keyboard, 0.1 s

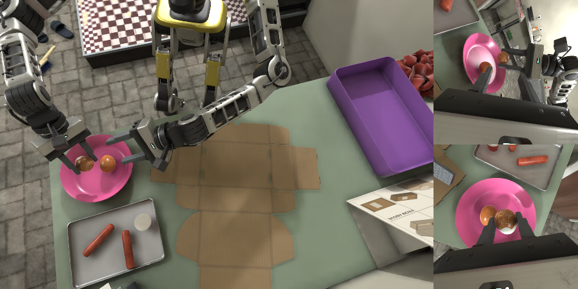R -336 617 170, 21 88 -43, -60 -23 -76, 43. L -228 570 192, -93 34 -16, -37 -77 52, 56. Base. Camera 1498, 4 94 35, 100 -4 0

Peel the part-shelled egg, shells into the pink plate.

R> d4 r1 w1 k4 q8 x5 L> a7 f4 s2
